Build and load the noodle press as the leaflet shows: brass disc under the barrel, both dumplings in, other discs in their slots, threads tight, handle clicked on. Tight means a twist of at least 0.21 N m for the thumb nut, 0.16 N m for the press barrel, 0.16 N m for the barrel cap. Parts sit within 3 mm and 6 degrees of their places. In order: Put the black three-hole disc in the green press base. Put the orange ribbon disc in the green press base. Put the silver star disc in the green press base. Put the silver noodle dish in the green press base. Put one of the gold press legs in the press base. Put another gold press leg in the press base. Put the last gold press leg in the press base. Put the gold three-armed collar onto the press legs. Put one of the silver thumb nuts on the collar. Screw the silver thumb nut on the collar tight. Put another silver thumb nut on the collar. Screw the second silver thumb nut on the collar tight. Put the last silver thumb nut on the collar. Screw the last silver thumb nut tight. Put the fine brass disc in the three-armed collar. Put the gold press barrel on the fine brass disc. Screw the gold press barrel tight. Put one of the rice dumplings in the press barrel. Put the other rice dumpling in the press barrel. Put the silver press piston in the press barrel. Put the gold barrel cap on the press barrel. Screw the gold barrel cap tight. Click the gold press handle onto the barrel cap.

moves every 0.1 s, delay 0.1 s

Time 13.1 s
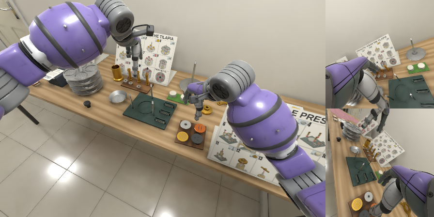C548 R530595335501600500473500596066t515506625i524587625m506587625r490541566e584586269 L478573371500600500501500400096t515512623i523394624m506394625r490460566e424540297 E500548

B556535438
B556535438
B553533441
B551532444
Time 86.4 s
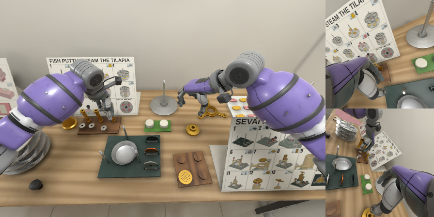C548 R529594335500600500423500564060t515510624i524585625m507585625r490540566e599571273 L447615344509594466530465411020t515471625i524436626m507436625r490459566e410569275 E500548

L484503534522518502500t500502500i500499500m500499500
L487503527518515502500t500506500i500495500m500495500
L490502519513511501500m500496500
L494502510508506500500
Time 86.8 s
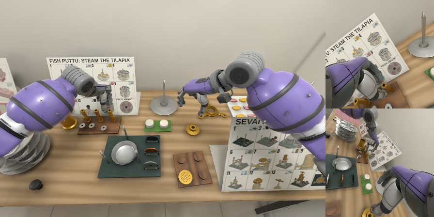C548 R529594335500600500423500564060t515510624i524585625m507585625r490540566e599571273 L440617360500600495504495400031t515476625i524430626m507430625r490459566e406569271 E500548

hold
L500501500501500500500
L501500500
L500502500
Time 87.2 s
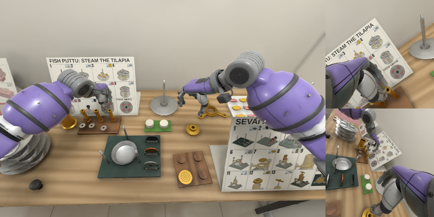C548 R529594335500600500423500564060t515510624i524585625m507585625r490540566e599571273 L439617362500600500501500400036t515479625i524428626m507428625r490459566e405569270 E500548

L500510500
L500519500
L500524500
L499525500
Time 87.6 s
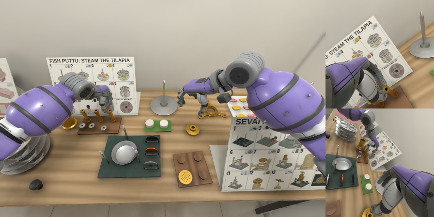C548 R529594335500600500423500564060t515510624i524585625m507585625r490540566e599571273 L439621362500600500501500400036t515479625i524428626m507428625r490459566e406570269 E500548

L499525500
L500525499e505505500
L500521500
L500517500
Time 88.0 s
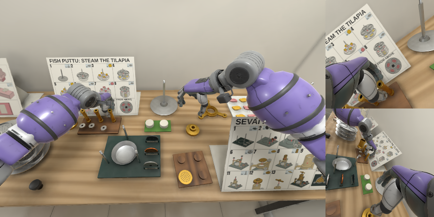C548 R529594335500600500423500564060t515510624i524585625m507585625r490540566e599571273 L439633362500600500501500400036t515479625i524428626m507428625r490459566e409574269 E500548

L500511499
hold
L500500500
hold
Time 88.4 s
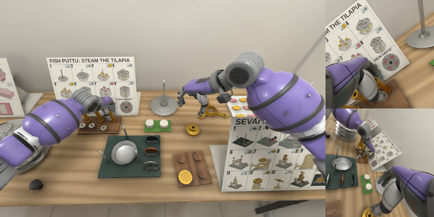C548 R529594335500600500423500564060t515510624i524585625m507585625r490540566e599571273 L439636362500600500501500400036t515479625i524428626m507428625r490459566e410575269 E500548

Lt500496500i500504500m500503500
Lt500493500i500506500m500505500
Li500507500m500505500
Lt500495500i500507500m500506500
Lt500495500i500507500m500506500
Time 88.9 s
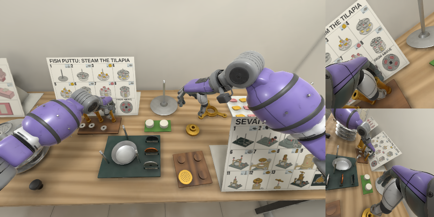C548 R529594335500600500423500564060t515510624i524585625m507585625r490540566e599571273 L439636362500600500501500400023t515472625i524435626m507433626r490459566e410575269 E500548

Lt500496500i500507500m500506500
Lt500495500i500507500m500506500
Lt500495500i500507500m500506500
Lt500500499i500502499m500506500
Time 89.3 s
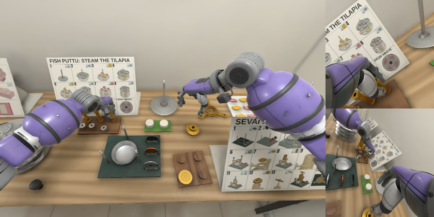C548 R529594335500600500423500564060t515510624i524585625m507585625r490540566e599571273 L439636362500600500501500400012t515468625i524442627m507440626r490459566e410575269 E500548

Lt500496499i499505498m500502499
Lt501490497i499506498m499503498r500500498
Lt501486496i499506498r500500497
Lt501488497m500504498
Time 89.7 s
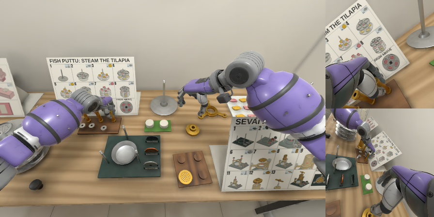C548 R529594335500600500423500564060t515510624i524585625m507585625r490540566e599571273 L439636362500600500501500400009t515468625i525445626m506442626r490459565e410575269 E500548

Li498506498r500500497
Lm500505497r500500497
Lt502489497
Lr500500497
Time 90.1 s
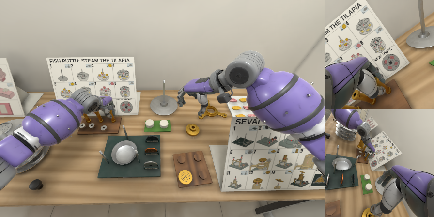C548 R529594335500600500423500564060t515510624i524585625m507585625r490540566e599571273 L439636362500600500501500400009t515467624i524445626m506442625r490459561e410575269 E500548

hold
Lr500499497
Lt502488497i498507498m500506498r500499497
L500499500t502488496
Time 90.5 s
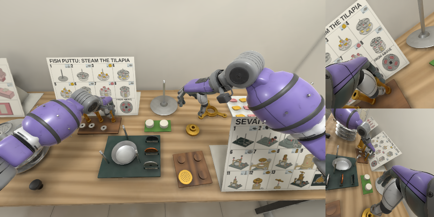C548 R529594335500600500423500564060t515510624i524585625m507585625r490540566e599571273 L439636362500600500501500400008t515467625i524445626m506442625r490458557e410575269 E500548

L500491500i498507497r499499499
L500480500t502487496r499499499
L500468500m499507497
L502461498499501500500
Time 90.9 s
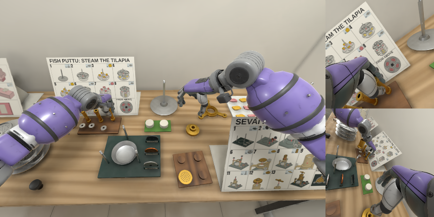C548 R529594335500600500423500564060t515510624i524585625m507585625r490540566e599571273 L439629362500600500501500400008t515466624i524445626m506442626r489457556e408572269 E500548

L506455493499504500500
L511454487500507500500
L517459480500508500500
L523468473499509500500
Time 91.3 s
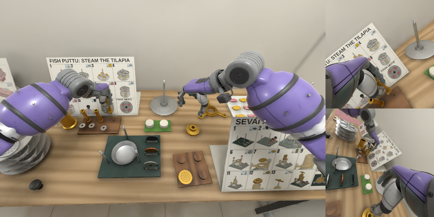C548 R529594335500600500423500564060t515510624i524585625m507585625r490540566e599571273 L443611357500600500493500400008t515466624i524445626m506442626r489457556e402567268 E500548

L528480466499509500500
L531490463500509500500e491497491
L530497464499508500500
L527499468499507500500
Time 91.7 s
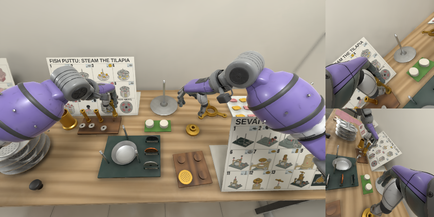C548 R529594335500600500423500564060t515510624i524585625m507585625r490540566e599571273 L455605342499600500481500402008t515466624i524445626m506442626r489457556e399565264 E500548

L521500476499505499500
L515501483499503499500
L507500492500502500500
L503500497500501500500
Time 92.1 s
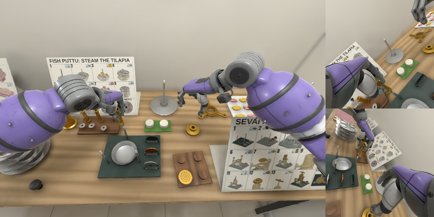C548 R529594335500600500423500564060t515510624i524585625m507585625r490540566e599571273 L462605335500600500476500403008t515466624i524445626m506442626r489457556e399567263 E500548

L500500500
Lt501487496
hold
L501501500
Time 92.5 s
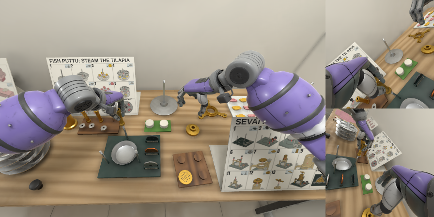C548 R529594335500600500423500564060t515510624i524585625m507585625r490540566e599571273 L462605335500600500475500403008t515466624i524445626m506442626r489457556e399567263 E500548

L501504499
L501506498501500500500
L501505498
L501505499501500501500
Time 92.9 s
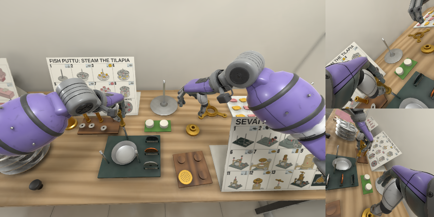C548 R529594335500600500423500564060t515510624i524585625m507585625r490540566e599571273 L462607334500600501475501403008t515466624i524445626m506442626r489457556e399567262 E500548

L501505500
L501506500
L500506499
L500505499
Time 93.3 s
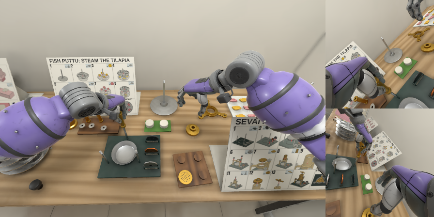C548 R529594335500600500423500564060t515510624i524585625m507585625r490540566e599571273 L462609334499600501475501403008t515466624i524445626m506442626r489457556e399569261 E500548

hold
L500500500
hold
L500500500
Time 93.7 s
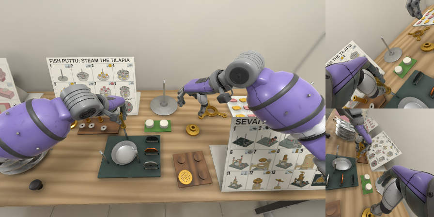C548 R529594335500600500423500564060t515510624i524585625m507585625r490540566e599571273 L462610334499600501475501403008t515466624i524445626m506442626r489457556e399569261 E500548

L500507500
L500516500t500487496m500507496
L500525500
L500531500
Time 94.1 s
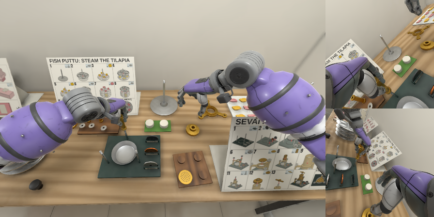C548 R529594335500600500423500564060t515510624i524585625m507585625r490540566e599571273 L462614334499600501475501403008t515466624i524445626m506442625r489457556e400570261 E500548

L500533499
L500532499
L500529500
L500525500
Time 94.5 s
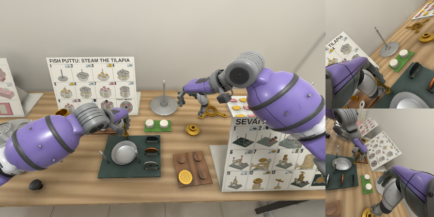C548 R529594335500600500423500564060t515510624i524585625m507585625r490540566e599571273 L462628334499600501475501403008t514466624i524445626m506441625r489457556e402575258 E500548

L500518499
L500512499
L500506500
hold
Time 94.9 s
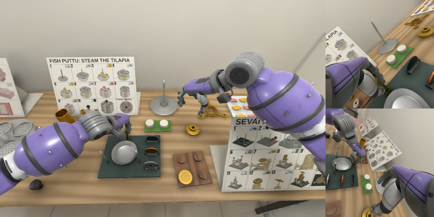C548 R529594335500600500423500564060t515510624i524585625m507585625r490540566e599571273 L462635334499600501475501403008t514466624i524445626m506441625r489457556e404578257 E500548

hold
L500501500t501492498i499504499m500505498
Lt500499500i500501500m500501500
Lt500501500i500499500m500499500
Lt500501500i500498500m500498500
Lt500502500i500498500m500498500
Lt500502500i500497500m500498500
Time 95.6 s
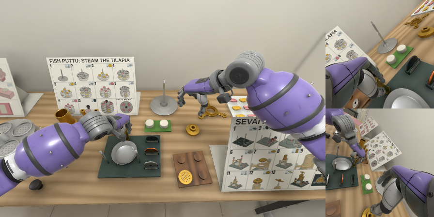C548 R529594335500600500423500564060t515510624i524585625m507585625r490540566e599571273 L462635334499600501475501403012t514468625i524443626m506439625r489457556e404578257 E500548

Lt500503500i500497500m500497500
Lt500501500m500498500
Lt501500500i500495500m500499500r500502504
Lm500501500r501503506
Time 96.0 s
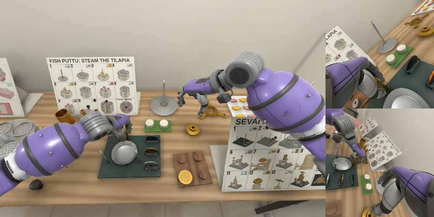C548 R529594335500600500423500564060t515510624i524585625m507585625r490540566e599571273 L462636334499600501475501403018t514470625i524439626m506436625r489458557e404578257 E500548

Lt501502500i499495500m500498500r501502507
Lt501505500i499493500m500494500r500500506
hold
Lr500500502
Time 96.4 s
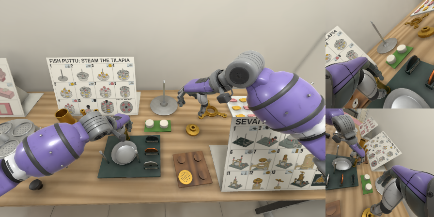C548 R529594335500600500423500564060t515510624i524585625m507585625r490540566e599571273 L462636334499600501475501403026t515473625i523432626m506433625r490460564e404578257 E500548

Lr500500501
Lt500501500
L500498500t500503500i500498500m500498500
L500493499
L500484500
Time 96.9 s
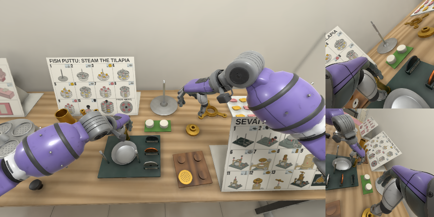C548 R529594335500600500423500564060t515510624i524585625m507585625r490540566e599571273 L462634334499600501475501403033t515477625i523429626m506429625r490460566e404578257 E500548

L500473500e492487506
L500465501
L500461501
L498466501
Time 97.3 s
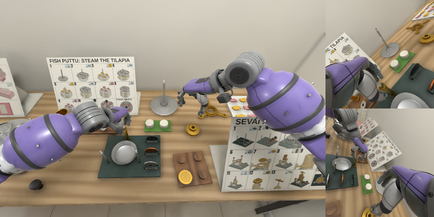C548 R529594335500600500423500564060t515510624i524585625m507585625r490540566e599571273 L462621334499600501475501403034t515478625i523428626m506429625r490460566e401572259 E500548

L494474504500498500500
L486486510499495499500
L474496519499490499500
L463501526500486500500m500499500
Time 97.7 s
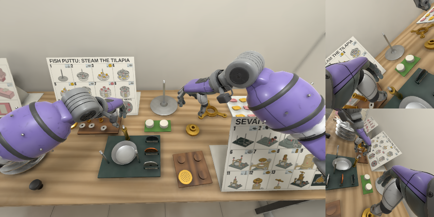C548 R529594335500600500423500564060t515510624i524585625m507585625r490540566e598571273 L458614337500600501480501402034t515478625i523428626m506429625r490460566e399570260 E500548

L459504528500485500500
L456504530500484500500
L456504531500483500500
L458504529500484500500t500501500i500499500
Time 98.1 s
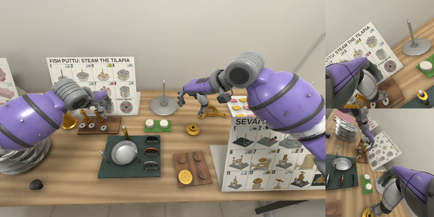C548 R529594335500600500423500564060t515510624i524585625m507585625r490540566e599571273 L440615349500600500503500400035t515478625i523428626m506428625r490460566e399568261 E500548

L462504527500485500500
L466503524500487500500
L476503517500491500500
L484501511501494500500
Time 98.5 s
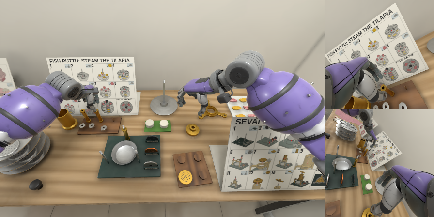C548 R529594335500600500423500564060t515510624i524585625m507585625r490540566e599571273 L425617359501600499523499403036t515478624i523428626m506428626r490460566e401568265 E500548

L493501505
hold
L500500500500500501500
L500500500
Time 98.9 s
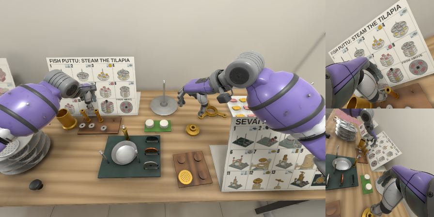C548 R529594335500600500423500564060t515510624i524585625m507585625r490540566e599571273 L422617361501600500527500404036t515479624i523428626m506428626r490460566e402568267 E500548

hold
L500504500
L500513500e501501500
L500521500
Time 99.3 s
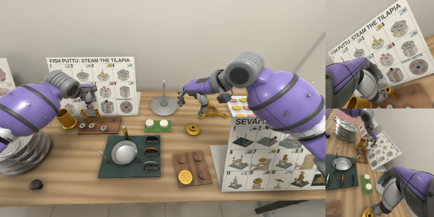C548 R529594335500600500423500564060t515510624i524585625m507585625r490540566e599571273 L422618362500600500527500404036t515479624i523428626m506428626r490460566e402568267 E500548

L499524500
L500525499
L500525499
L500523500
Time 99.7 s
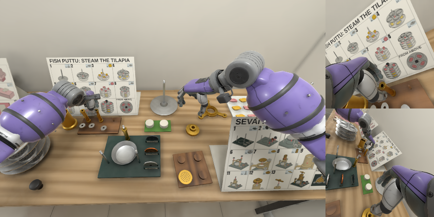C548 R529594335500600500423500564060t515510624i524585625m507585625r490540566e599571273 L422630361500600500527500404036t515479624i523428626m506428626r490460566e405571267 E500548

L500521500
L500515500
L500508500
hold
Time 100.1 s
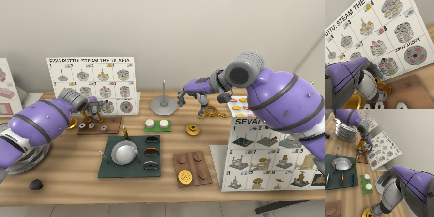C548 R529594335500600500423500564060t515510624i524585625m507585625r490540566e599571273 L422636361500600500527500404036t515479624i523428626m506428626r490460566e407574267 E500548

hold
Lt500498500i500503500m500502500
Lt500494500i500506500m500505500
Li500506500m500505500
Lt500495500i500507500m500506500
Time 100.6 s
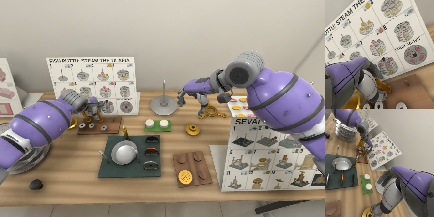C548 R529594335500600500423500564060t515510624i524585625m507585625r490540566e599571273 L422636361500600500527500404028t515475625i523432626m506431626r490460566e407574267 E500548

Lt500495500i500507500m500505500
Lt500496500i500507500m500506500
Lt500496500i500507500m500506500
Lt500495500i500507500m500506500
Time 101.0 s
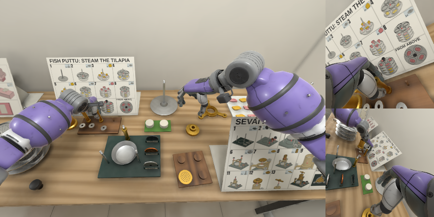C548 R529594335500600500423500564060t515510624i524585625m507585625r490540566e599571273 L422636361500600500527500404016t515470625i523439626m506437626r490460566e407574267 E500548

Lt500499500i500502499m500506500
Lm500506500
Lt500497499i500503499m500501499
Lt501491498i499506499m500501498
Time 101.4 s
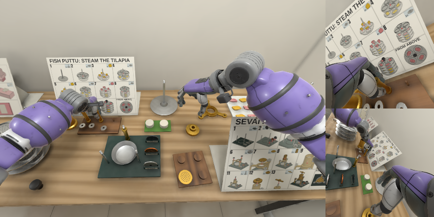C548 R529594335500600500423500564060t515510624i524585625m507585625r490540566e599571273 L422636361500600500527500404011t515470625i524442626m506444626r490460566e407574267 E500548

Lt501487496i499508498m500503497r500500497
Lt501488497m500504498
Lr500500497
Li498508497r500500497
